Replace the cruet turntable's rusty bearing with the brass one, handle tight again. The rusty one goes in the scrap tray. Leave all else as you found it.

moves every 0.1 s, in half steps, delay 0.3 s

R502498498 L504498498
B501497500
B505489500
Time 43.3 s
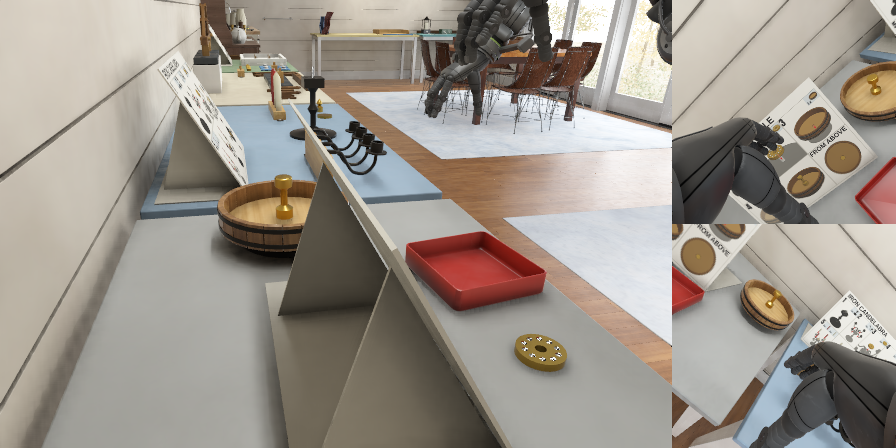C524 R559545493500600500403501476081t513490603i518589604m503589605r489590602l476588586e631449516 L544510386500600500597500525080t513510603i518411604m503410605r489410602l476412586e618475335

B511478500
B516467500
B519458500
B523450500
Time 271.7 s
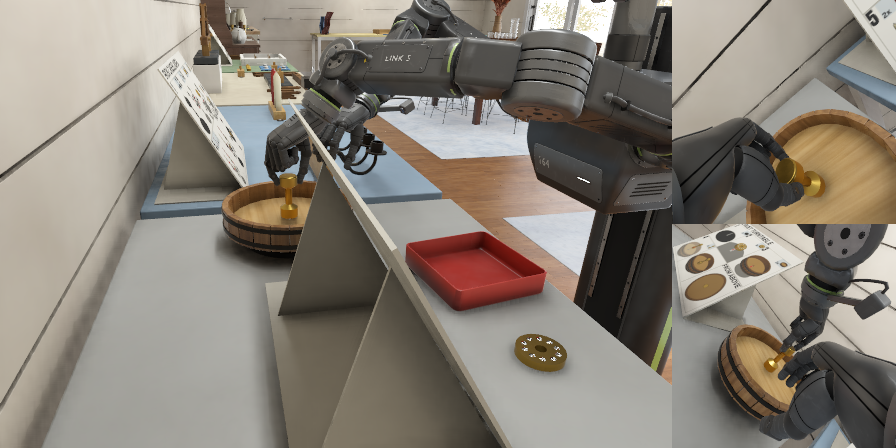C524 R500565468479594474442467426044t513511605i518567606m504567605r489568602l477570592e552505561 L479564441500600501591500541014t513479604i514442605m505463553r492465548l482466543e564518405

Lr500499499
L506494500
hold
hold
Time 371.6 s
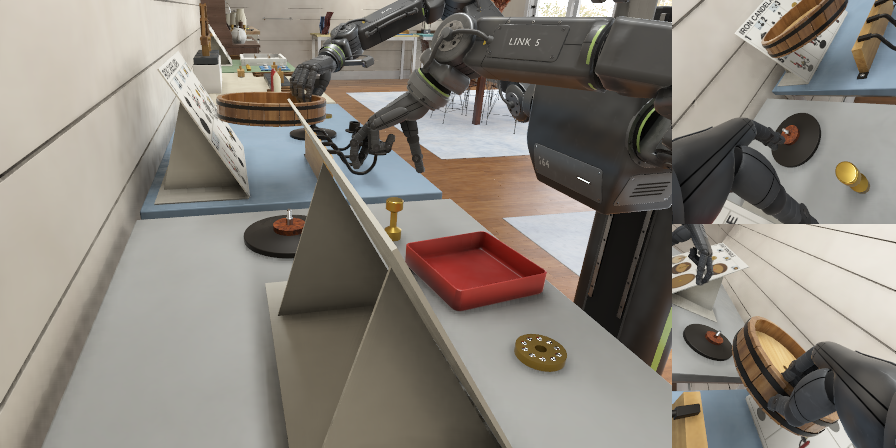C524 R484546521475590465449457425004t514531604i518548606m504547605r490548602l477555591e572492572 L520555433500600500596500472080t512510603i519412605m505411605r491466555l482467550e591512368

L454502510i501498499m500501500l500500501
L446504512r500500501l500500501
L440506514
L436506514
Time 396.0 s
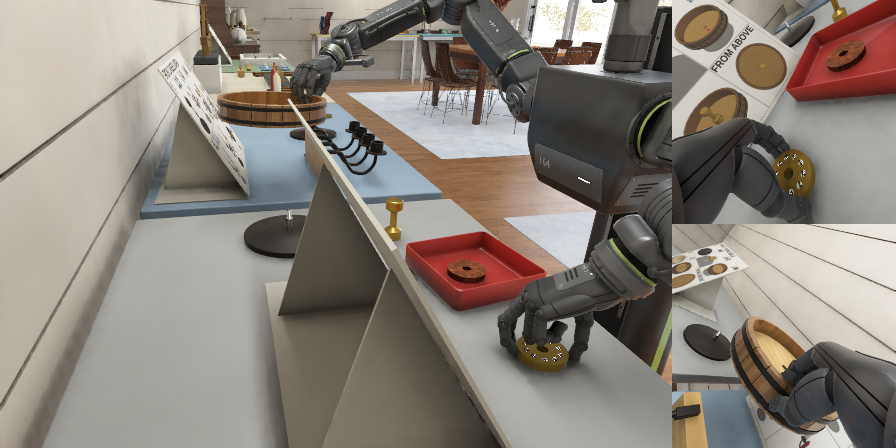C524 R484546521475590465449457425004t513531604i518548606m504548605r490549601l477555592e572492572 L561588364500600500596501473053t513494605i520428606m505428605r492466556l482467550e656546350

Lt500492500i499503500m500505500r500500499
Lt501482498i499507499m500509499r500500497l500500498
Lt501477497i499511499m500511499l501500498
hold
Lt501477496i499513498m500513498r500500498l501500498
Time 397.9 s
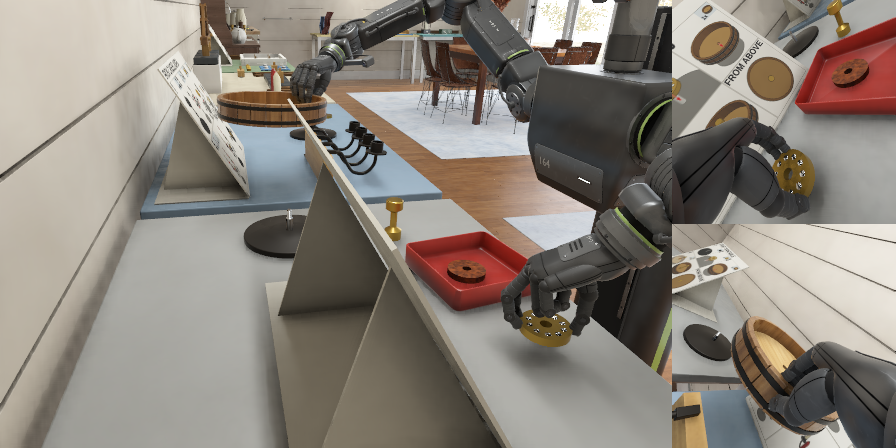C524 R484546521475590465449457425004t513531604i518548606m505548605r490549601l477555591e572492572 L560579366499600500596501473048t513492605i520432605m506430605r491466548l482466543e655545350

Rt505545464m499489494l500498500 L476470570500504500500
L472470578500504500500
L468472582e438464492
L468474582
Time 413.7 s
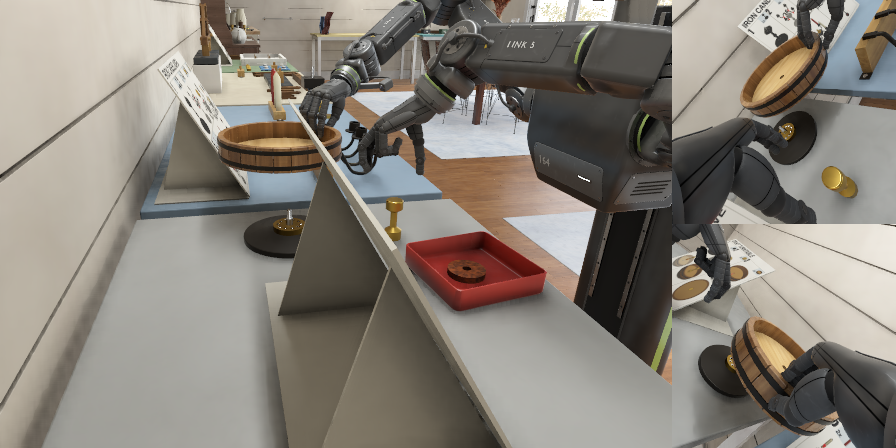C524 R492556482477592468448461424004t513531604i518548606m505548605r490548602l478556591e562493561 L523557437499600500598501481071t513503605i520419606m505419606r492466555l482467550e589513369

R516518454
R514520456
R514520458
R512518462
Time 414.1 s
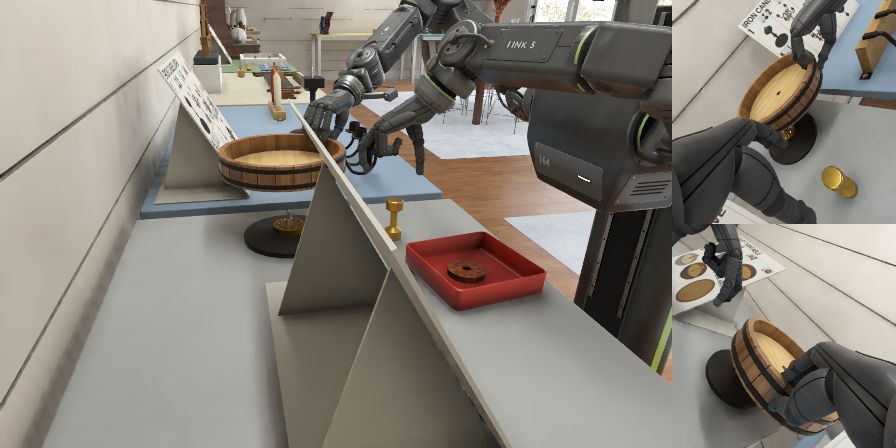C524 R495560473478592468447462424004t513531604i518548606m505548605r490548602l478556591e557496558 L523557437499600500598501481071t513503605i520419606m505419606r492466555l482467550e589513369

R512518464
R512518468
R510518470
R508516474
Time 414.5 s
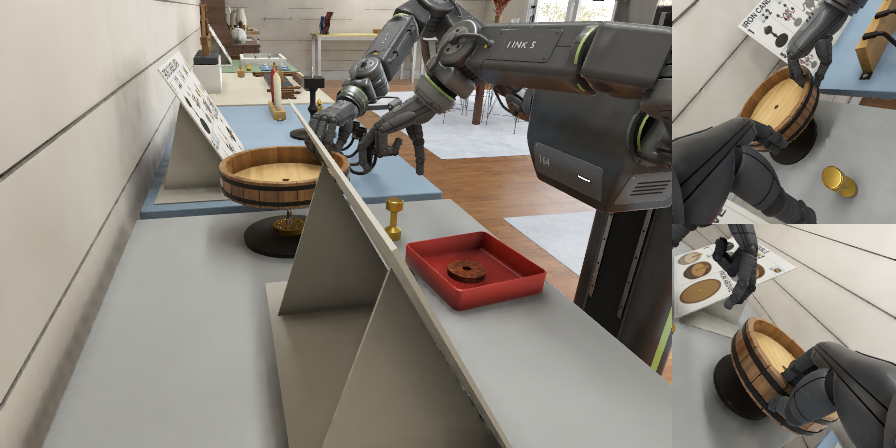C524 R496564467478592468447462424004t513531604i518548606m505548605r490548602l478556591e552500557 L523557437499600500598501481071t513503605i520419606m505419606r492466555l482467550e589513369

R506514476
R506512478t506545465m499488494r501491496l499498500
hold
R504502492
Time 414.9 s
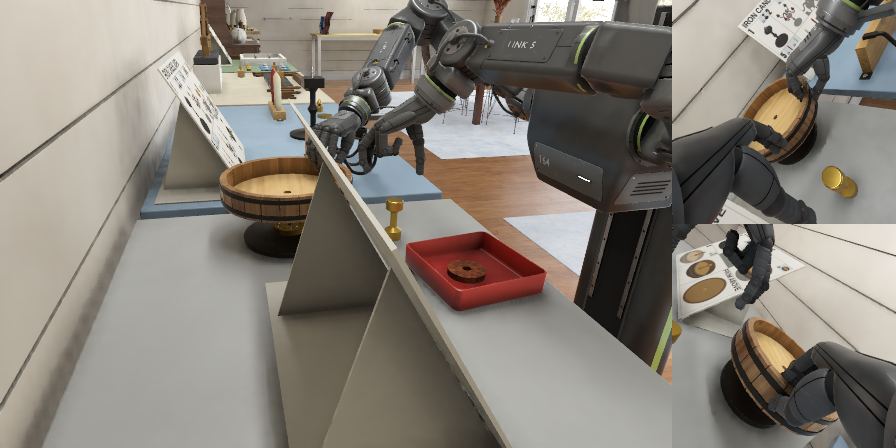C524 R497568462478592468447462424004t513531604i518548606m505548605r490548602l478556591e548504555 L523557437499600500598501481071t513503605i520419606m505419606r492466555l482467550e589513369

hold
hold
hold
hold
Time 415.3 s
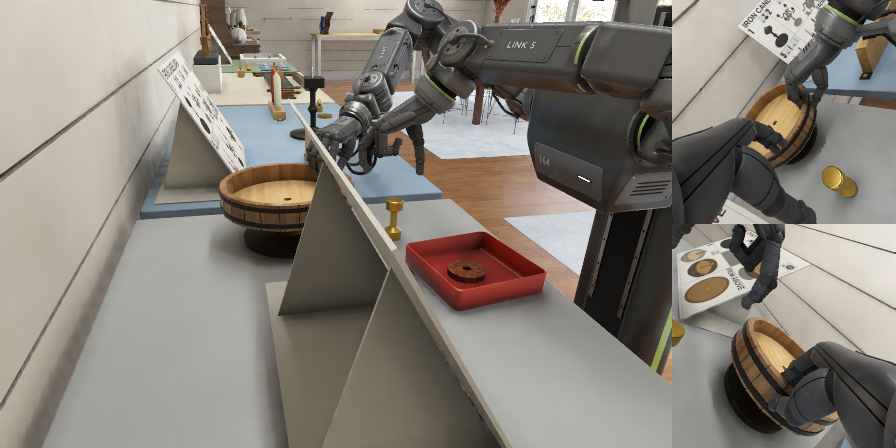C524 R497569460478592468447461424004t513531604i518548606m505547605r490548602l477555592e547506554 L523557437499600501598501481071t513503605i520419606m505419606r492466555l482467550e589513369

hold
R502494502
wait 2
R502496502
R504498502
R506502500i496465476m499488493l500497499
R508504500
R508506500
R506506500
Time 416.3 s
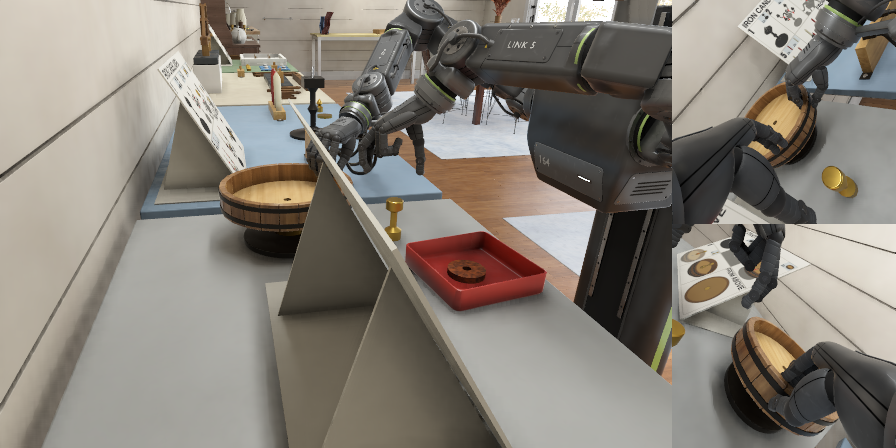C524 R497569460478592468447461424004t513531604i518548606m505547605r490548602l477555592e547507554 L523557437499600501598501481071t513503605i520419606m505419606r492466555l482467550e589513369

R504508500
R504508500
R502508502
R502506502
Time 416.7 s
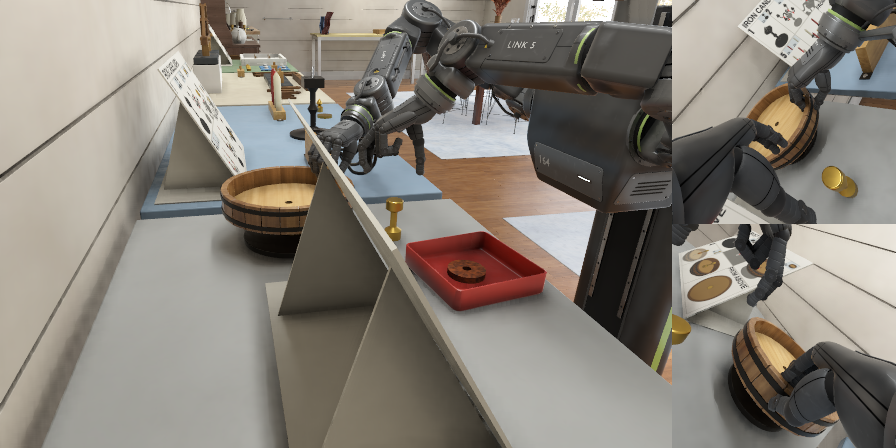C524 R498571460478592468447461424004t514531604i518548606m505547605r490548602l477555591e546509555 L523557437499600501598501481071t513503605i520419606m505419606r492466555l482467550e589513369

R502506502
R502502500
hold
hold
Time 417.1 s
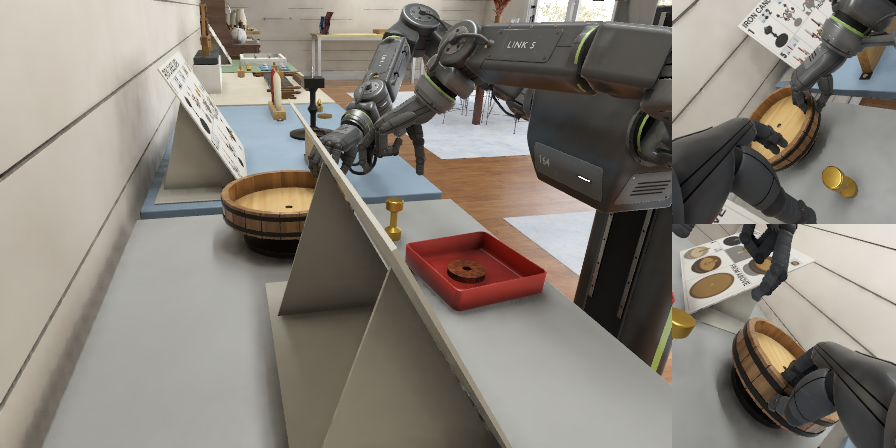C524 R498573460478592468447461424004t514531604i518548606m505547605r490548602l477555591e545511556 L523557437499600501598501481071t513503605i520419606m505419606r492466555l482467550e589513369

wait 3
R504496500
R504498500
R504500500
R502502500
R502502500
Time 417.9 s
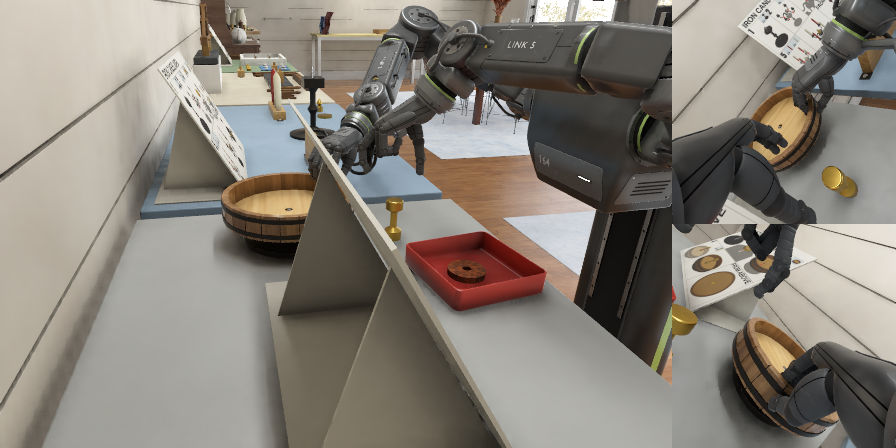C524 R498574460478592468447461424004t514531604i518548606m505547605r490548602l477555591e545511556 L523557437499600501598501481071t513503605i520419606m505419606r492466555l482467550e589513369

R502504502
R502504502
R502504502
R502504502
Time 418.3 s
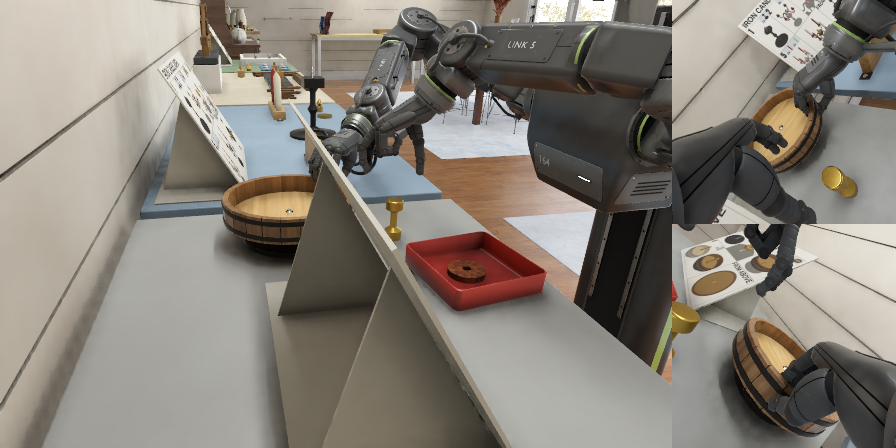C524 R498575460478592468447461424004t514531604i518548606m505547605r490548602l477555591e544513556 L523557437499600501598501481071t513503605i520419606m505419606r492466555l482467550e589513369

R504504502
R504504502
R504504502
R504504502
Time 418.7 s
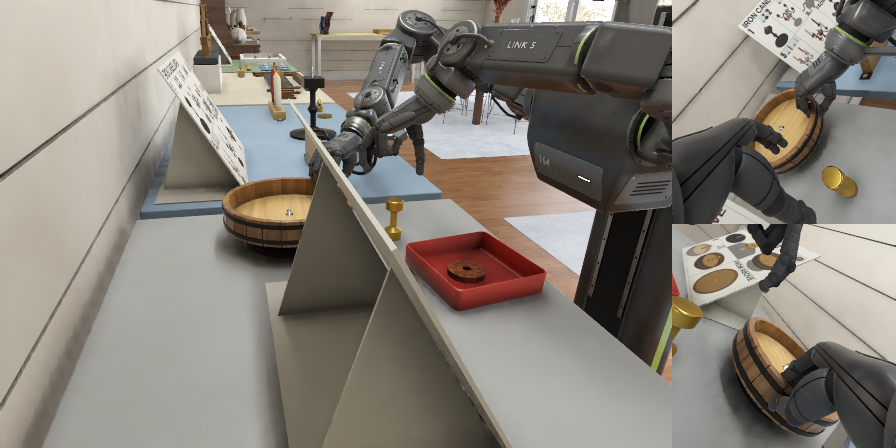C524 R498576460478592468448461424004t514531604i518548606m505547605r490548602l477555591e544514556 L523557437499600501598501481071t513503605i520419606m505419606r492466555l482467550e589513369

R504502500
R502494502
R502490502
hold
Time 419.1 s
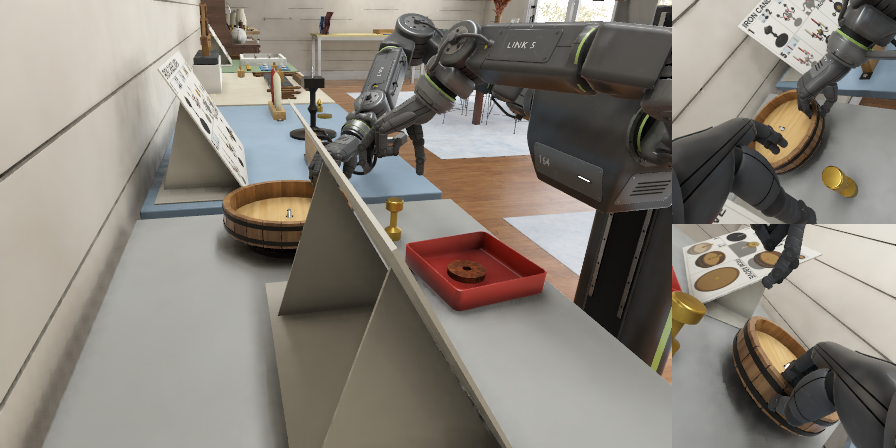C524 R498578460478592468448461424004t514531604i518548606m505547605r490548602l477555591e543516556 L523557437499600501598501481071t513503605i520419606m505419606r492466555l482467550e589513369

hold
hold
hold
R502496502
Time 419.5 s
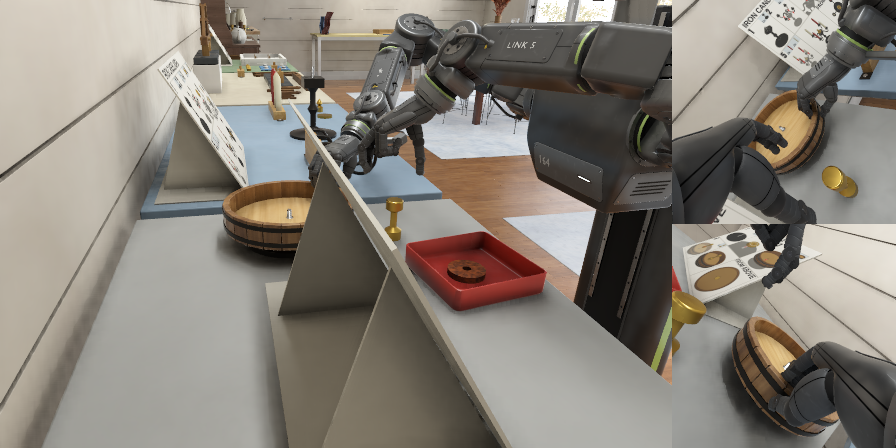C524 R498578460478592468448461424004t514531604i518548606m505547605r490548602l477555591e544515556 L523557437499600501598501481071t513503605i520419606m505419606r492466555l482467550e589513369

R502498502
R502500500
R502500500
hold
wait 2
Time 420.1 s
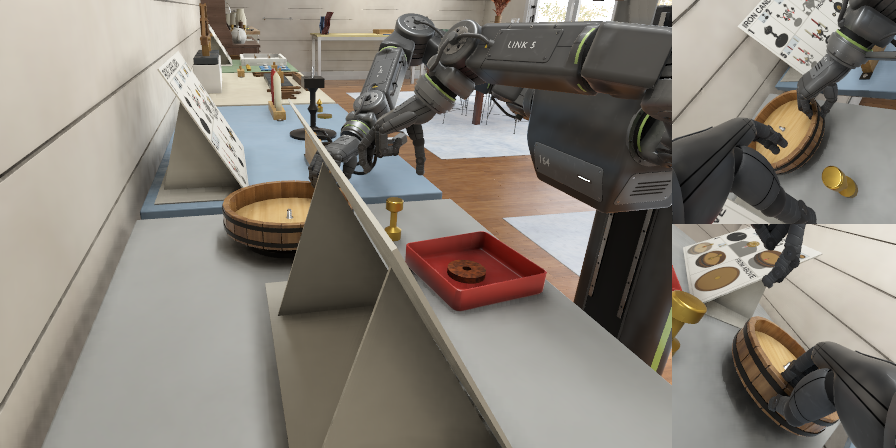C524 R498578460478592468448461424004t514531604i518548606m505547605r490548602l477555591e543516556 L523557437499600501598501481071t513503605i520419606m505419606r492466555l482467550e589513369

hold
hold
R502500500500500500500t501527487i498480491m499494497r501495498l500499500
Rt500501500i500499500m500499500r500499500l500501500
Rt500499500i500501500m500501500r500501500
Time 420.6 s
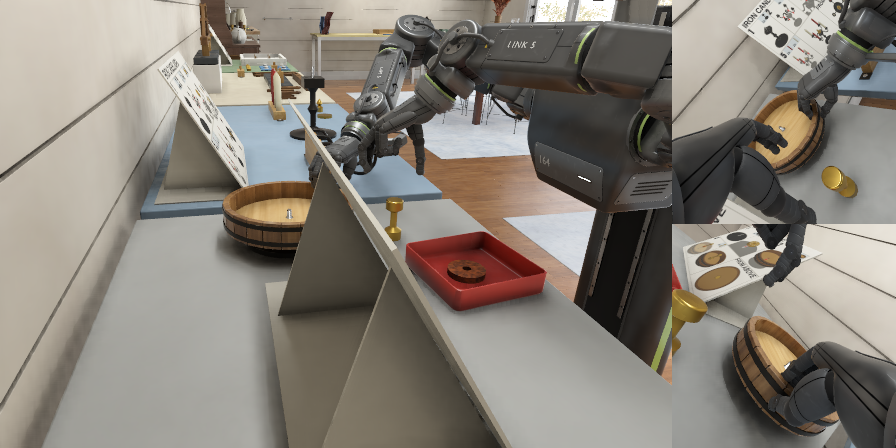C524 R498578460478592468448461424004t514531604i518548606m505547605r490548602l478555591e543516556 L523557437499600501598501481071t513503605i520419606m505419606r492466555l482467550e589513369

Rt500499500i500501500m501502500r500502500l500502500
Rt500499499i500501499m501502499r500503500l500503500
Rt500499499i500502499m500503499r500503500l500503500
Rt499493500i499508499m500508500r500508500l499508500
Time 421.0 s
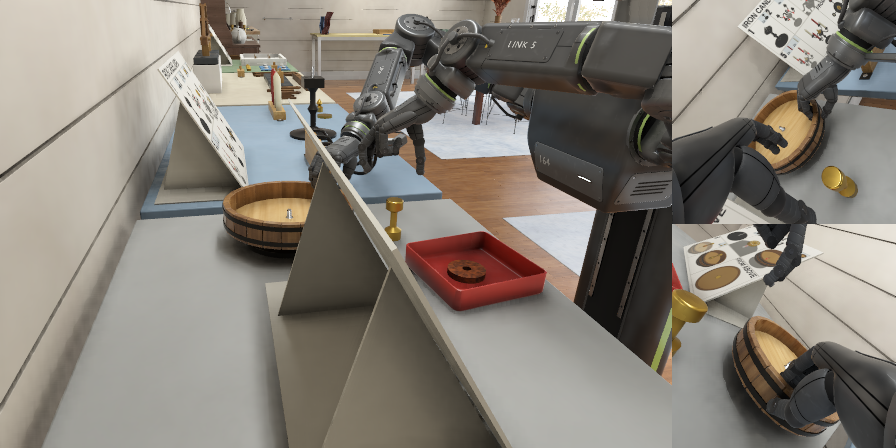C524 R498578460478592468448461424010t514528604i518551606m505549605r490550602l478556591e543516556 L523557437499600501598501481071t513503605i520419606m505419606r492466555l482467550e589513369

R502498500t499487501i499514499m499513501r500512500l499513501
Rt499487501i499513500m499513501r500512500l500512501
Ri500507500m499508500r500508500l500505500
Rl500501500
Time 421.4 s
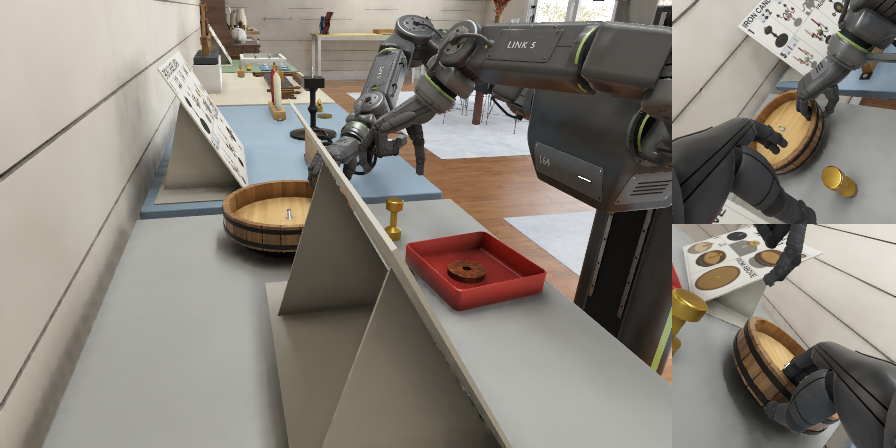C524 R498578460478592468448461424024t513522604i518558605m505557605r490558602l477565592e543516556 L523557437499600501598501481071t513503605i520419606m505419606r492466555l482467550e589513369

Rl500498500
Rl500497500
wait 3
Li500499500m500501500
Lt500502500i498497500m499511498
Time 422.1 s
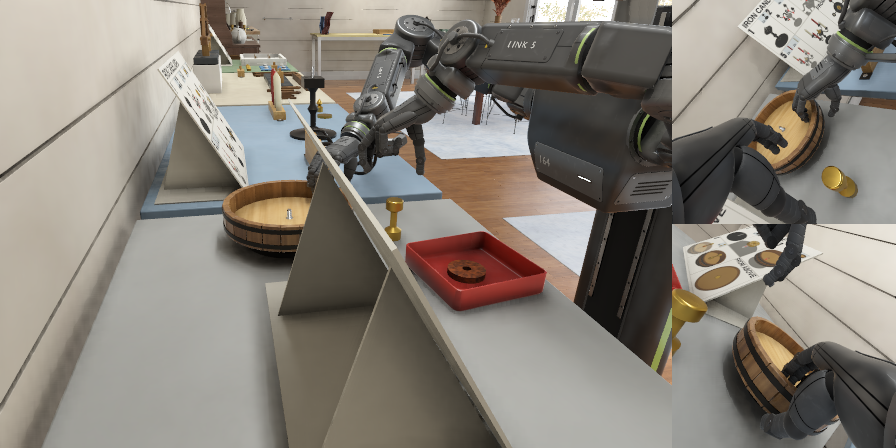C524 R498578460478592468448461424040t513513605i518565605m504565605r490565602l477567592e543516556 L523557437499600501598501481071t513503605i520419606m505419606r492466555l482467550e589513369

Lt500505499i495494499m499532486
Lt500507499i494494499m500540467
Lt500506499i495495499m501529462
Lm501512476
hold
Lm500501495
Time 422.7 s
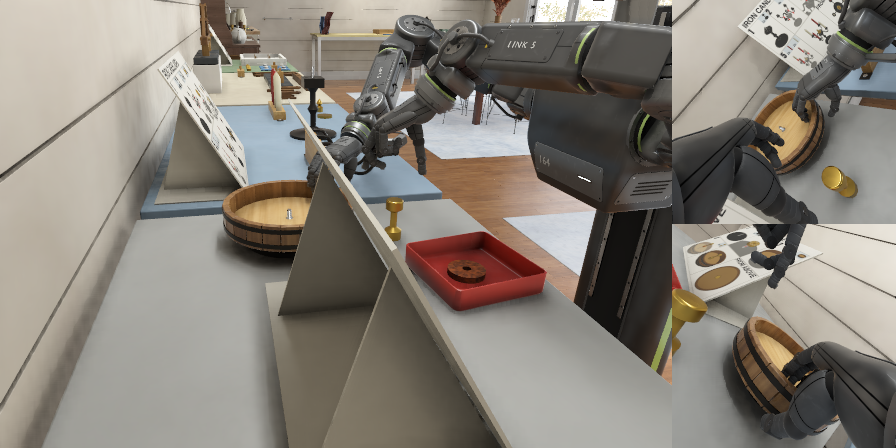C524 R498578460478592468448461424040t513513605i518565605m504565605r490565602l477567592e543516556 L523557437499600501598501481061t513509604i515412604m504458582r492466555l482467550e589513369

hold
hold
hold
hold
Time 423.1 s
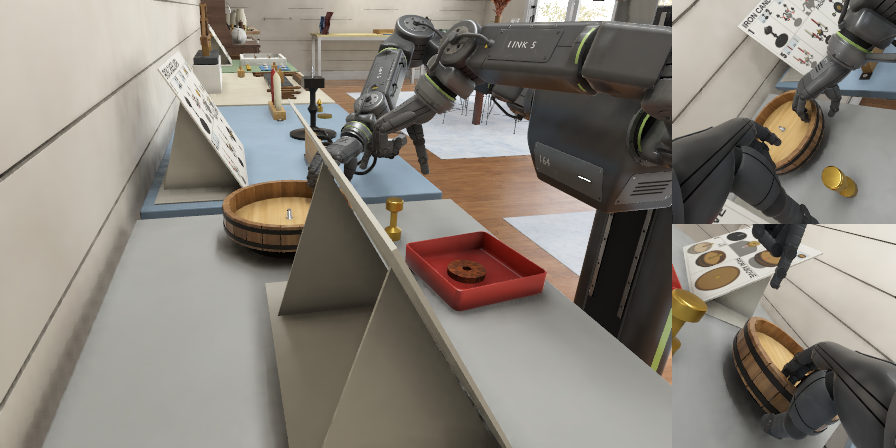C524 R498578460478592468448461424040t513513605i518565605m504565605r490565602l477567592e543516556 L523557437499600501598501481061t513511603i513411604m505463564r492466555l482467550e589513369

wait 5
R502492500 L502502504t500493501i500507501
R502486500 L504506506t500488501i500513501
R502480502 L504510512t500485501i500516501
R502478502 L506514514t500487500i500507500
R502474502 L506518516t500494500i500506500
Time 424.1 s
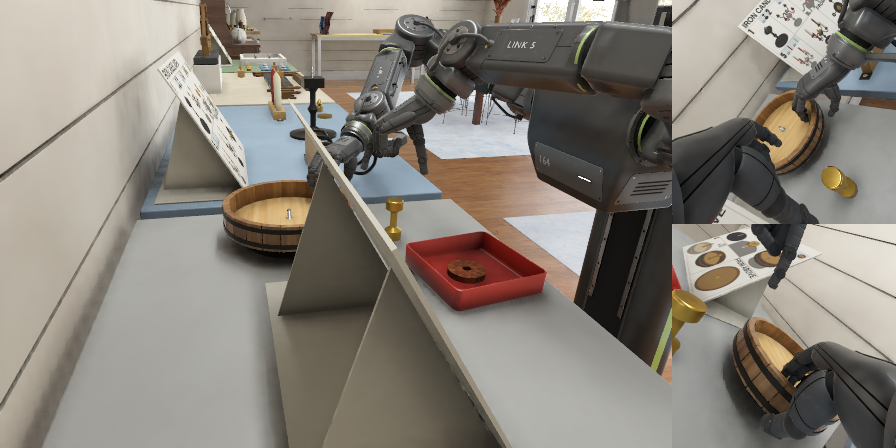C524 R498577460478592468448461424040t513513605i518565605m504565605r490565602l477567592e544515556 L523558437499600500598501481050t513504604i513418605m505464562r492466555l482467550e589513369

R502474502 L506520514t500496500i500505500
R502472500 L506522514t500490500i500513500m500500499r500500499l500500499
R502472502 L506522512500500498500t500496500i500505500m500499500r499500500
R502472502 L506524512t500501500i500498500r500500501l501500500
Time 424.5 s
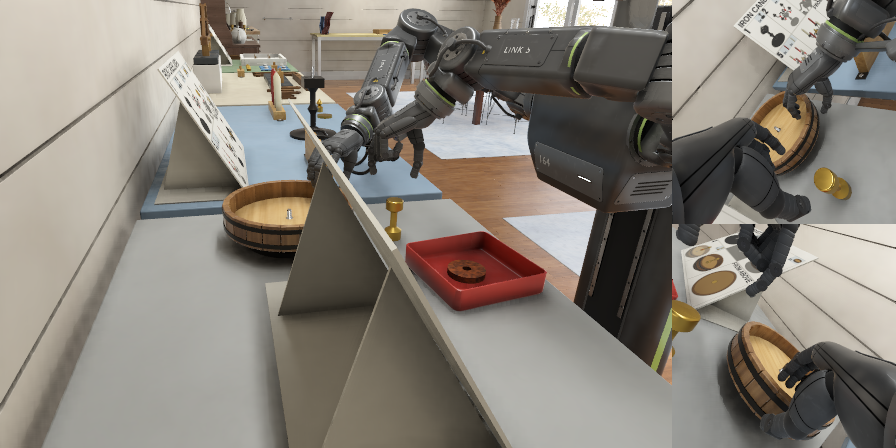C524 R498574460478592468448461424040t513513605i518565605m504565605r490565602l477568592e545512556 L523560439499600500598501481034t513493604i513429605m505464562r492466555l482467550e587514370

R502474502 L506526510m500500501r500500501l500500501
R502478502 L506526506
R504480504 L504526502
R506482508502502500500 L502526502
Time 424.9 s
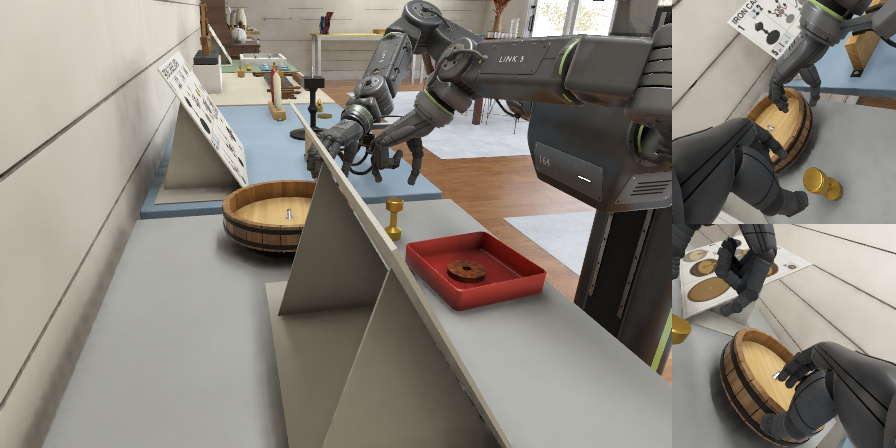C524 R498570461478592468448461424040t513513605i518565605m504565605r490565602l477568592e547507555 L524564441500600500598500481030t513490605i513432605m505463562r492466556l482467550e586515371

R506484514502504498500 L500526502
R508486518504506498500 L500526504
R508486522504506498500 L502524502
R510488522506506498500 L504522502
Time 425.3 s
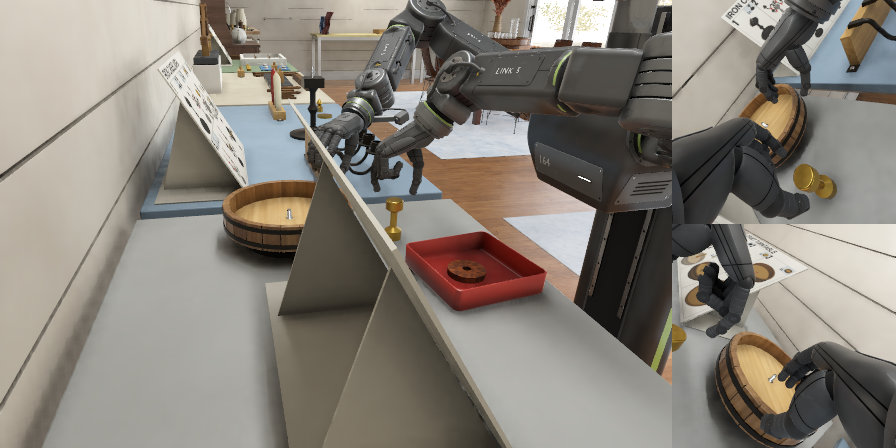C524 R498567462478592468447462424040t513513605i518565605m504565605r490565602l477568592e549504555 L524569442500600500598500481031t513491605i513431605m505463563r492466556l482467550e584517371

R510490522506506496500 L504522500e496506502
R510494518 L502520500
R506494516504504498500 L502516500
hold
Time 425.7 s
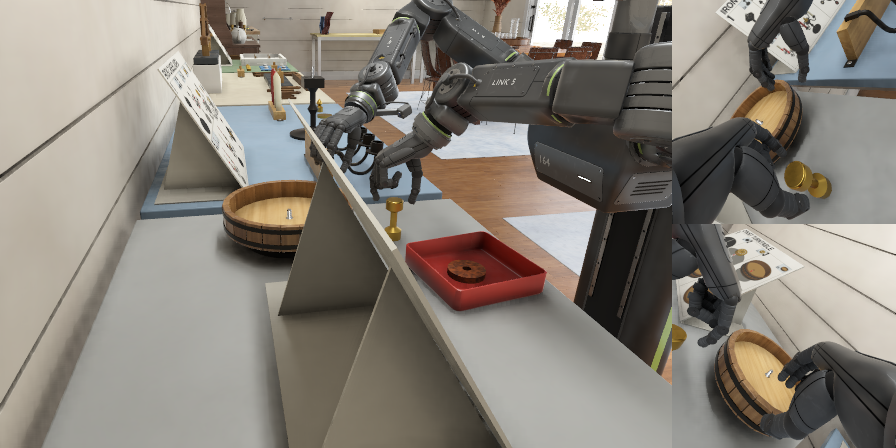C524 R500565466479594472443465426040t513513605i518565605m504565605r490565602l477568592e552499556 L524573442500600500598500481031t513491605i513431605m505463563r492466556l482467550e584519371

hold
R504498502
hold
hold
